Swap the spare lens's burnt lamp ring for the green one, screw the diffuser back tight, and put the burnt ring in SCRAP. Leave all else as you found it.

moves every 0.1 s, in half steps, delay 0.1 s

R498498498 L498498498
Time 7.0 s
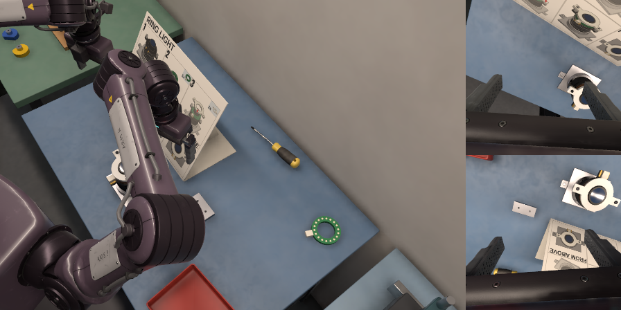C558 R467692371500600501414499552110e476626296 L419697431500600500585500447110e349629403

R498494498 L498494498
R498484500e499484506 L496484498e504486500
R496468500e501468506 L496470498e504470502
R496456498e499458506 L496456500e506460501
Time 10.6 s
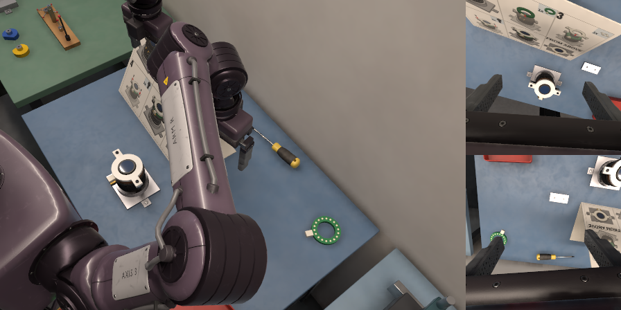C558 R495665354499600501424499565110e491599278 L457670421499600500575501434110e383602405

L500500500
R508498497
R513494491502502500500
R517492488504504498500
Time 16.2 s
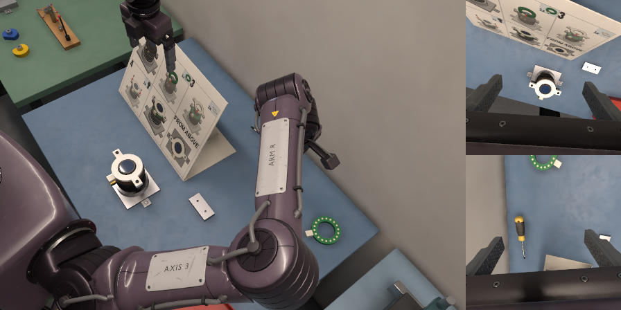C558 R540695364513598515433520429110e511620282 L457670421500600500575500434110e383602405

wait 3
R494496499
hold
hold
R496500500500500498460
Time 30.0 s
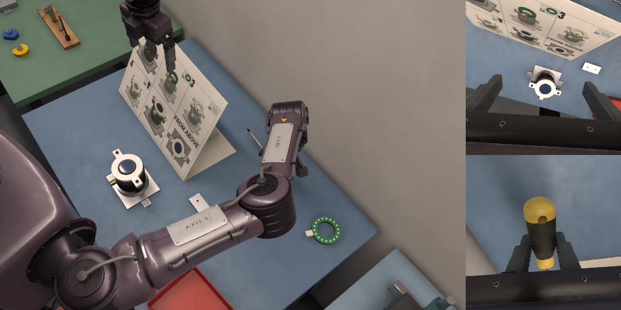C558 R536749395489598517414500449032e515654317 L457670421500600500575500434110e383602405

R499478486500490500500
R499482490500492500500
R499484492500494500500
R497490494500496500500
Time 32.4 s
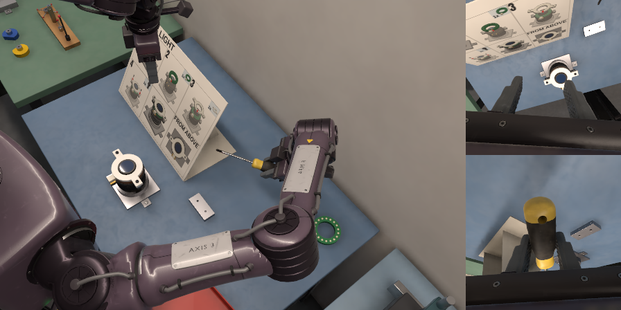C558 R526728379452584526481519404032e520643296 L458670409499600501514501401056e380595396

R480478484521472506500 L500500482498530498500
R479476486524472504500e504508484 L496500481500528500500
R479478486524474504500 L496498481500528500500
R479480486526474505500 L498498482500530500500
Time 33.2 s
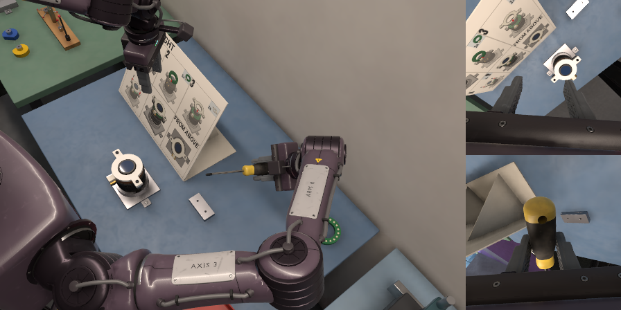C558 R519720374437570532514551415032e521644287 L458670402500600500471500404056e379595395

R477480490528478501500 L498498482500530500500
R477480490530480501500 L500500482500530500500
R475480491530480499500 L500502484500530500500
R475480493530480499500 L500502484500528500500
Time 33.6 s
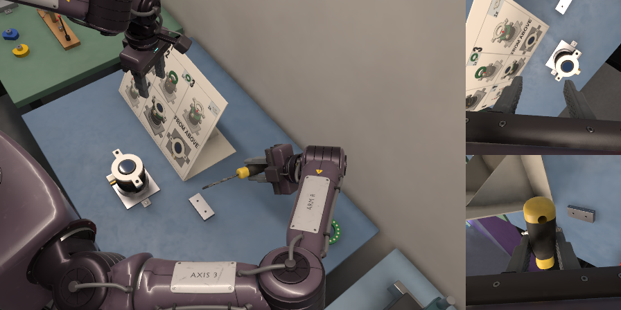C558 R515716372431562536527569432032e520645281 L459670399499600500450500413056e380594394

R475482493528482499500 L502502484500528498500
R482488496518490500500 L501502490498518498500
hold
L496500502500500500500
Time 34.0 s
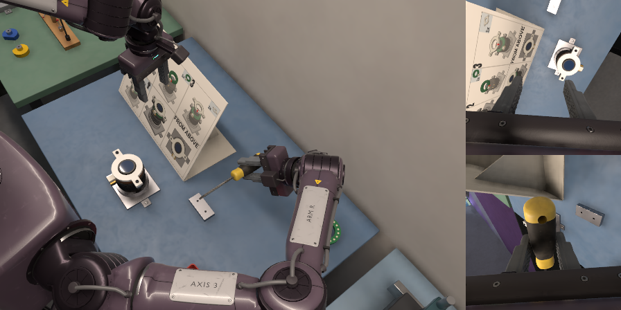C558 R511713371427557539533579448032e520646276 L460671396500600500437500423056e380594393

hold
L496498500
L496498498
L494498497
L492498497
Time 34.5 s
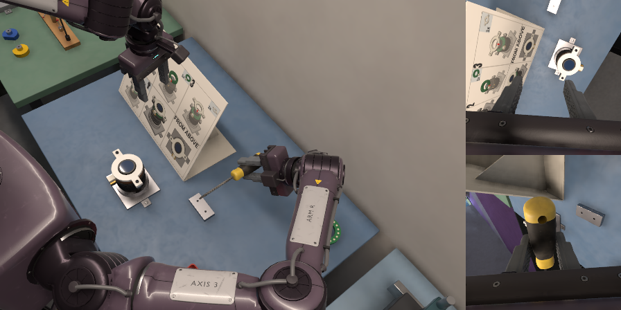C558 R511713372427557539533579448032e520646276 L460671397500600500437500422056e380594393

hold
hold
R486490499514492497500 L499500494500512500500
R476484498527484495500 L501500488500526500500e516506504
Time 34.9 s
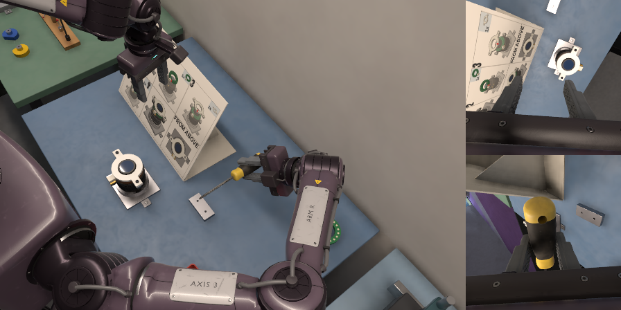C558 R511713372427556539534579449032e520646276 L459671396500600500436500423056e380593393

R472482495533482493500 L502500482500530500500e517510508
R472484497533484495500 L502502484500530500500
R472484499533486495500 L503504486500530500500
R472484499533486493500 L503504486500530500500
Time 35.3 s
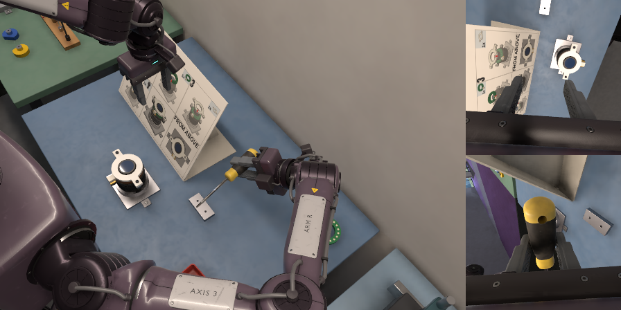C558 R506710371424550542542586471032e520647272 L460671393500600500422500437056e381594393

R470486499533486491500 L503504486500530500500
R470486499533486491500 L501504486500530500500
R470484499533488491500 L501504486500530498500
R472484501533488491500 L501504486500528498500
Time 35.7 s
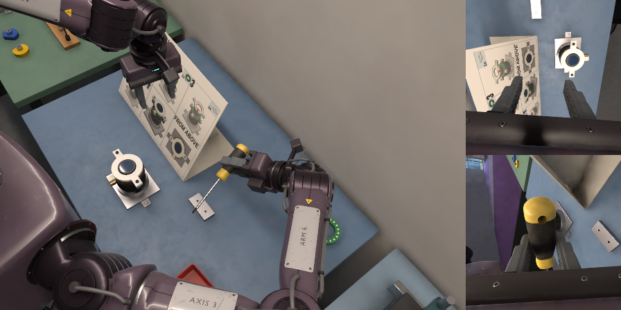C558 R500707371422544545549587498032e519650267 L462672390499600500410500457056e383594392

R472486503533488489500 L501504486500528500500
R472488503533488489500 L503504486500530500500
R470488503531490489500 L505502488498530500500
R468490503531490487500 L503504488498530500500
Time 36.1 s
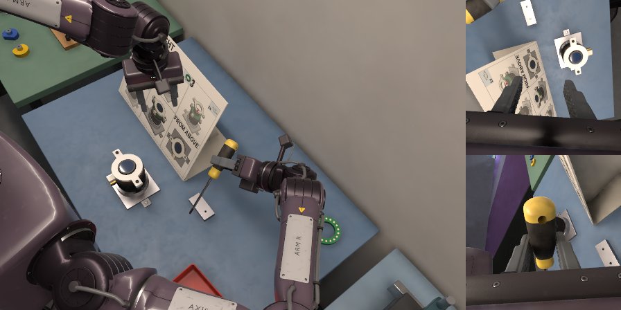C558 R494705372421538549554580525032e518651263 L463673387500600501402500478056e383593390

R465492504533490487500 L501504488500530500500
R465494506533492487500 L503504488500530500500
R467492507532492485500 L503502486500530498500
R469490507532492485500 L503502486500530498500
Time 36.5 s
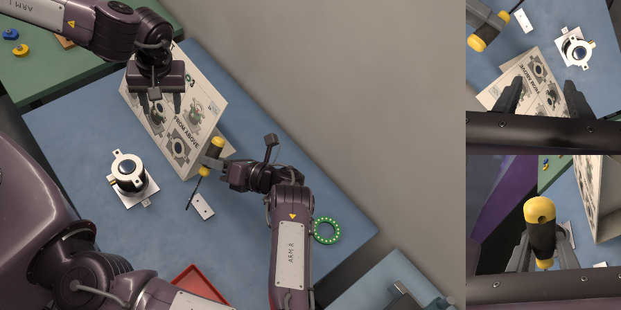C558 R488703373421533552559566547032e517653261 L465674385499600500400499501056e385593388

R467490509532492485500 L503504486500530500500e510496483
R467492509532492483500 L504504484500530500500
R465492508530492483500 L506504484500530500500
R465492508530492483500 L505504486500528500500
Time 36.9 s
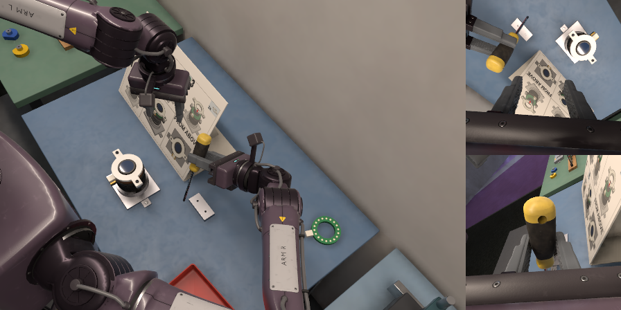C558 R481701374422529555562544565032e517654260 L467675382500600500403500524056e386592385

R465492510532492481500 L503504488500528500500
R465494510530492481500 L503504488500530498500e514506503
R467494511528494483500 L503504488500528498500
R469494511526494485500 L503504488498524500500
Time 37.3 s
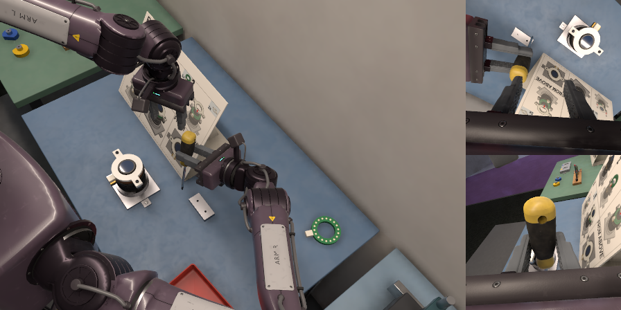C558 R474700377422527556562519576032e517654261 L469676379500600501411500546056e388592384

R475494507521496488500 L501504490500520500500
R481496504515498491500 L501502494500516500500
R488498501509498495500 L498500496
hold
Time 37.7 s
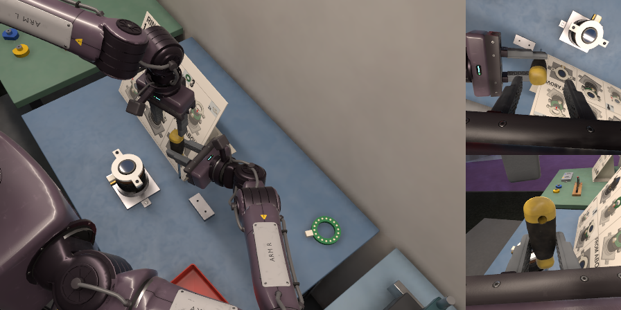C558 R469699378423525558560501580032e518654262 L470678377500600500419500559056e389593383

hold
hold
hold
hold
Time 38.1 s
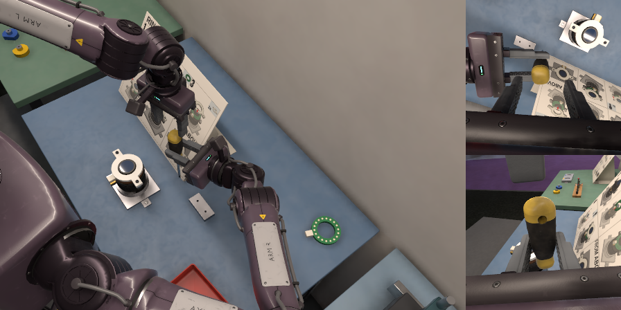C558 R468699378422525558560499580032e518654262 L470678377500600500420500560056e389593383

hold
L498498502
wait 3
L496506498500498500488
L498514498500496500500
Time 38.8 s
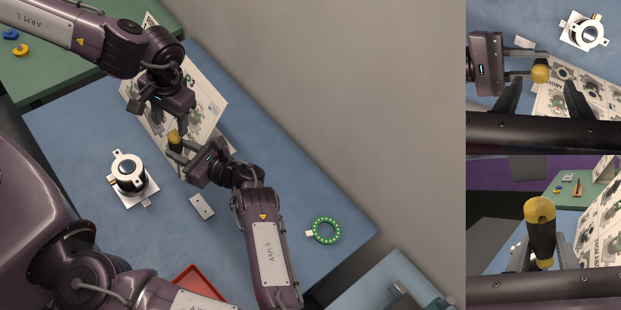C558 R468699378422525558560499580032e518654262 L470678377500600500420500559056e389593383

L500520496502492500500
L500526496502490500500
L498530498
L496534498500496500500
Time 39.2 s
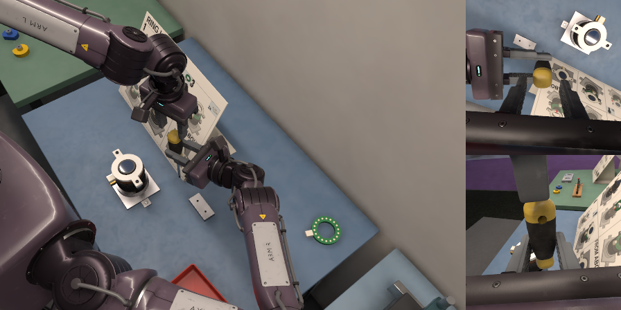C558 R468699378422525558560499580032e518654262 L471682376499600501417499555044e392594384

L496536500
L496536502
L496532500
L496528500
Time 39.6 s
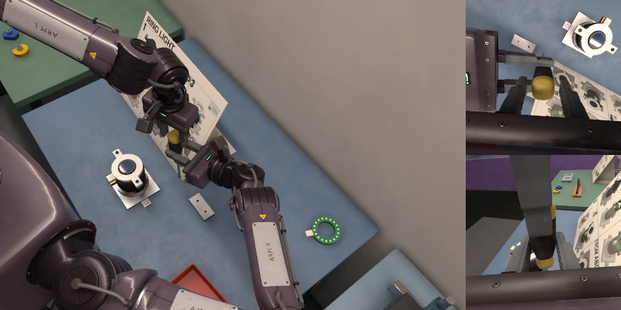C558 R468699378422525558560499580032e518654262 L471691377499600501416499554044e395597388

L496522500
L494516499
L494508499
hold
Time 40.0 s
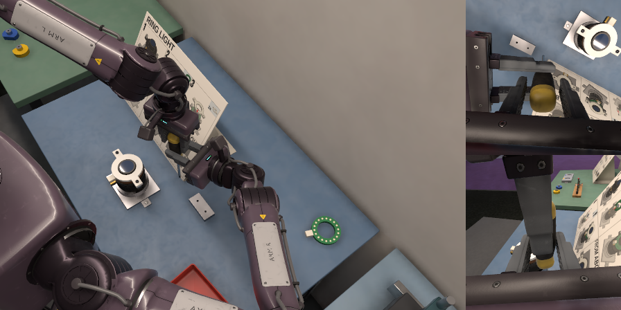C558 R468699378422525558560499580032e518654262 L471695376499600501416499554044e396599389

hold
L498500502
L500500504
L500500504
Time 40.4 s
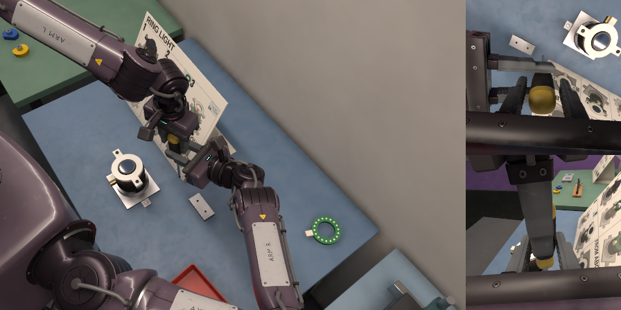C558 R468699378422525558560499580032e518654262 L471696377499600501416499554044e397599389

hold
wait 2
L496498498498500500500
L496500498498500502500
hold
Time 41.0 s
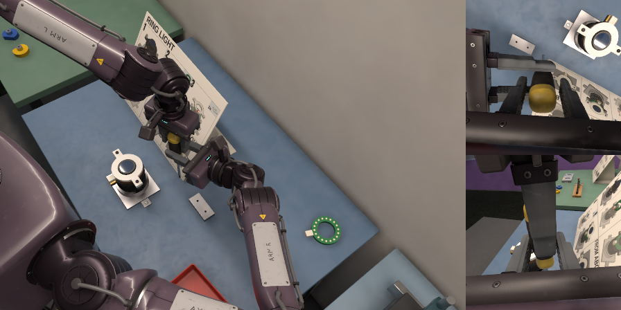C558 R468699378422525558560499580032e518654262 L471696377499600500416499554044e397599390

hold
hold
L496498500500500500460
L496498500500500498460
L498498500500500498460
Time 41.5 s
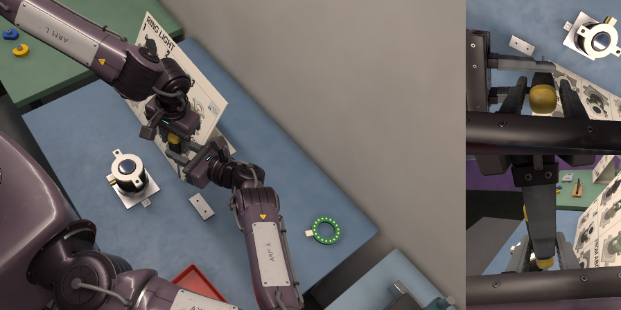C558 R468699378422525558560499580032e518654262 L471696377498600500416499554044e397599390

hold
L496498500500500500460
hold
hold
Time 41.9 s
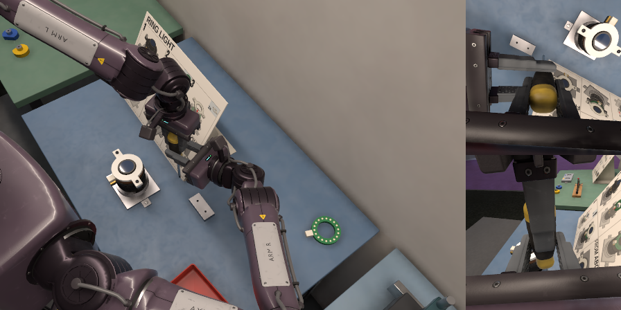C558 R468699378423525558560499580032e518654262 L471696377499600500416499554029e397599390

hold
hold
hold
R498498500500500500520
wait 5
